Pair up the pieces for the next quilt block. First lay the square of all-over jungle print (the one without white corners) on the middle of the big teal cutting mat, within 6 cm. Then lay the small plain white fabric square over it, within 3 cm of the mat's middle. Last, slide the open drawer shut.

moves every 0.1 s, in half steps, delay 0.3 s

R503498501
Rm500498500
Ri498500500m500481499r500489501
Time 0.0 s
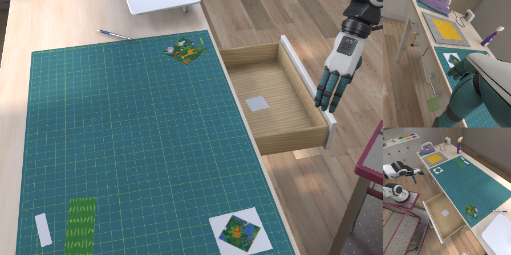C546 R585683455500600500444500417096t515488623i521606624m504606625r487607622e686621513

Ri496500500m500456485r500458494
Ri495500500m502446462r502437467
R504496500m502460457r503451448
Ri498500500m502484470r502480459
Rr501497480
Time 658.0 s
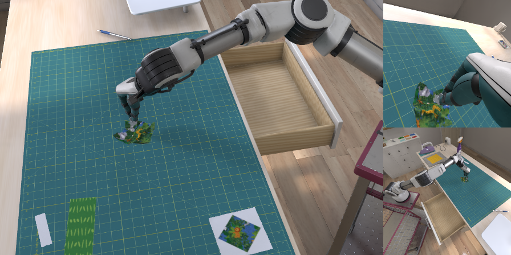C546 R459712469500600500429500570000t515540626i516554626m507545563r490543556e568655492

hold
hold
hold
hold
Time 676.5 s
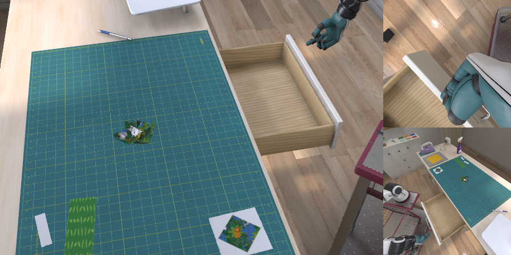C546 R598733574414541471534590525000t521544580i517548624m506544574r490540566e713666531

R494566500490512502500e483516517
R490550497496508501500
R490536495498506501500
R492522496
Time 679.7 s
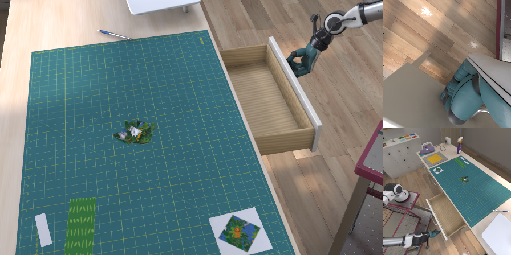C546 R576758573408535483534594507000t521544580i517547624m506544574r490540566e695671543

R431498487e434494516
R433500487e435496514
R435498486i500501500e436496511
R432498485e435498509
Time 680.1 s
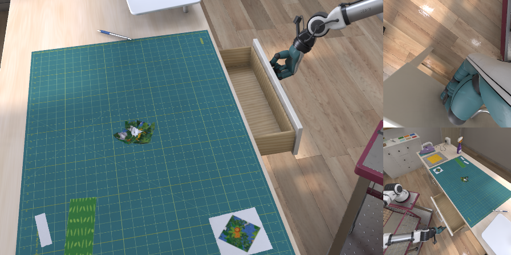C546 R561758570408535483534594507000t521544580i517548624m506544574r490540566e682670547

R432498485i499500500e434498507
R437498485i500501500e438500506
R441498486i500500501e442502505
R446496488i500499500e446502503
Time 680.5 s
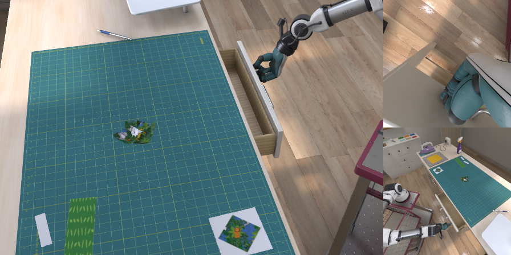C546 R547758567408534483534594507000t521544580i517547624m506544574r490540566e669669549

R451496488i499500500e449502502
R456496491i499502500e456504502
R459496492e460506502
R468496495i500499500e468506501
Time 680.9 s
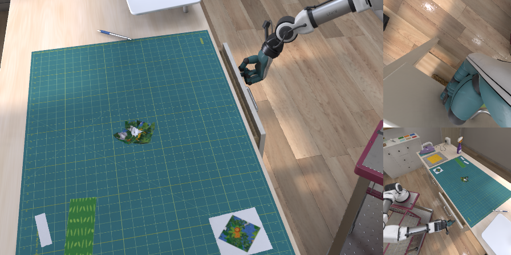C546 R535758565408535483534594507000t521544580i517547624m506544574r490540566e657669550

R474496495i500501501e472504500
R482496496i500499500e478504500
R486496497i500501500e483504500
R493496498e489504500
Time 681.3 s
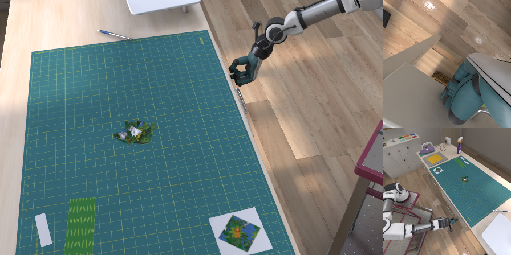C546 R527758563408535483534594507000t521544580i517548624m506544574r490540566e649669550

Re494504500
Ri499503500
Ri499502500
R500498500
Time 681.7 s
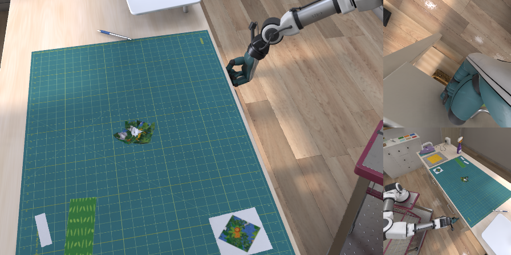C546 R524758563408535483534594507000t521544580i517547624m506544574r490540566e646670550

R496498500
R491496499
R489496498
R487496499i499503501
R489496498
R489496498i499504501
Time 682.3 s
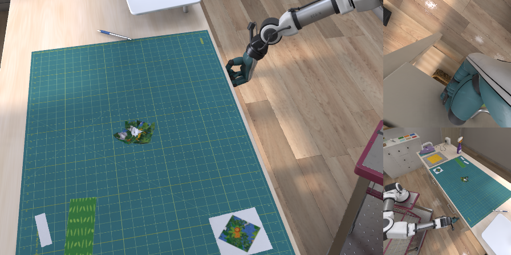C546 R523758562408535483534594507000t521544580i517547624m506544574r490540566e645670550

R491498499
R493498498
hold
Ri499504501
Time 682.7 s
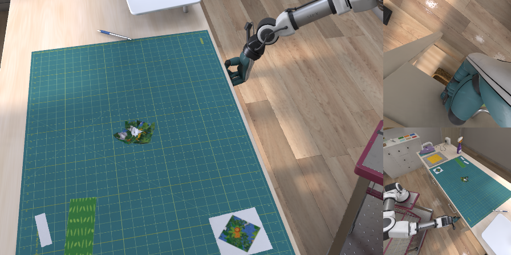C546 R520758562408535483534594507000t521544580i517548625m506544574r490540566e643670550

R500498500498500501500
Ri499504501
hold
hold
R511496502i499505501
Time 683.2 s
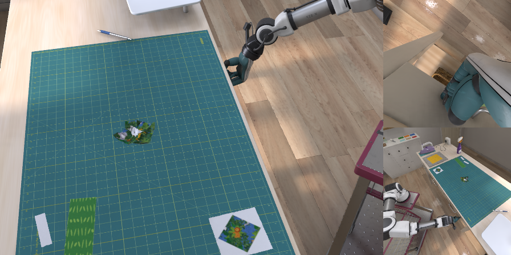C546 R520758562408534483534594507000t521544580i517548624m506544574r490540566e642671550

R525496504
R539494507i499503501e530490500
R550490509i500501500
R564486512i500499500
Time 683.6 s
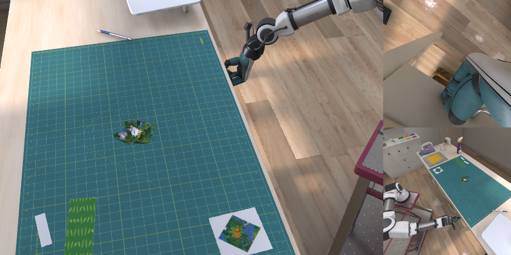C546 R521758562408534483534594506000t521544580i517548625m506544574r490540566e643671550

R571482514
R573474513
R573466513
R562464513
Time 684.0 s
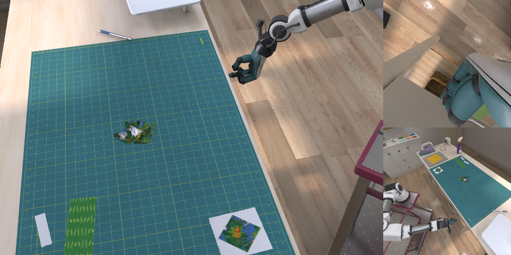C546 R532756564408534483534594506000t521544580i517549625m506544574r490540566e652668550

R548468510
R534474506e529486491
R527480505
R516488503
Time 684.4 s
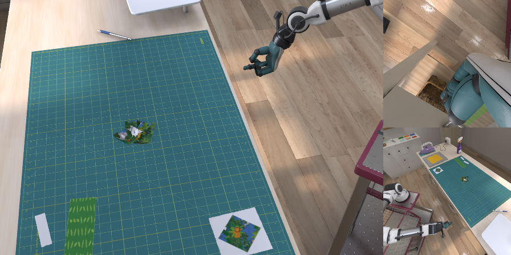C546 R546750567408534483534594506000t521544580i517548625m506544574r490540566e667665548

hold
hold
hold
Rt499500508i499509502m500500504r500500501
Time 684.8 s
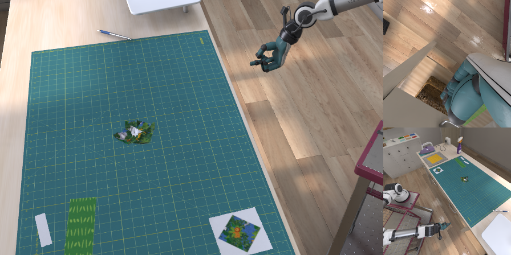C546 R550747568408534483534594506000t521544580i517548625m506544574r490540566e672663547

Rt498491529i499527504m499501520r500498513
Rt495467543i501542503m498522542r498511539
Rt495449533i503545498m498555544r497547553
Rt497456513i505531495m499553527r496564538
Rt499474499m500537507r500547514
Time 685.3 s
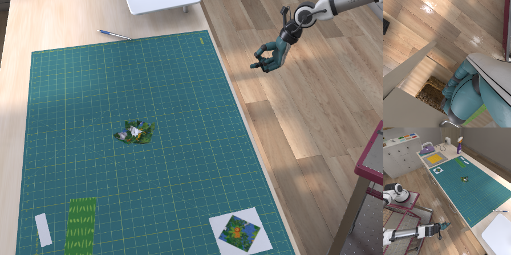C546 R550747568408534483534594506000t520541601i516566628m506543589r490538575e672663547

Rm500517499r501525499
Rt499495499r501511498
Rm500503500
hold
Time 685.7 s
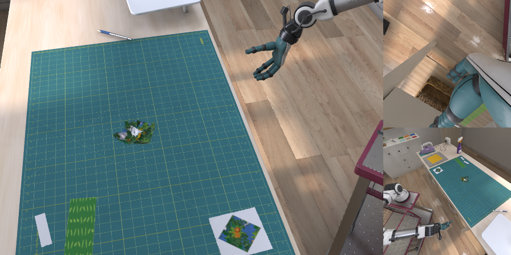C546 R550747568408534483534594506095t516491624i521601626m504601626r487598623e672663547

hold
hold
hold
hold
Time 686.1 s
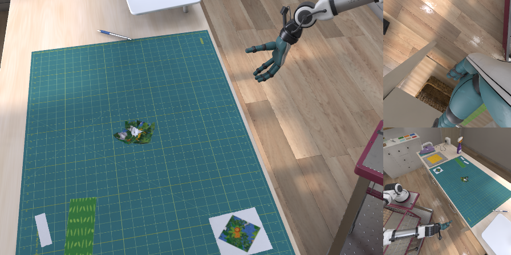C546 R550747568408534483534594506096t515488623i521601626m504606625r488607621e672663547

hold
hold
hold
hold
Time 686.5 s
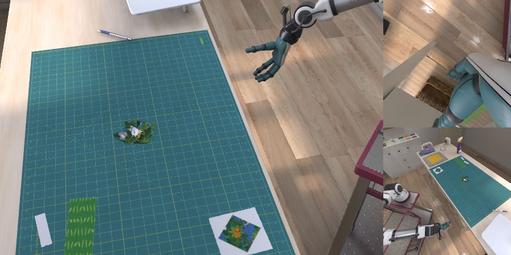C546 R550747568408534483534594506096t515488623i521601626m504606625r488607621e672663547

hold
